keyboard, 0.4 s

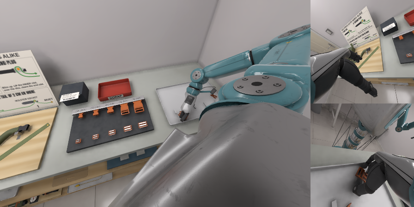R 163 523 326, 0 100 0, -55 0 -83, 25, tips 17 19 106, 17 74 107, 6 43 74. L -451 302 19, 0 100 0, 75 0 -66, 96, tips 15 12 123, 21 -106 124, 4 -106 125. Base. Head -49 52. Camera 528, 0 78 62, 100 0 0

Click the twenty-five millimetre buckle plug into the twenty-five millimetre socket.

R> a1 f5
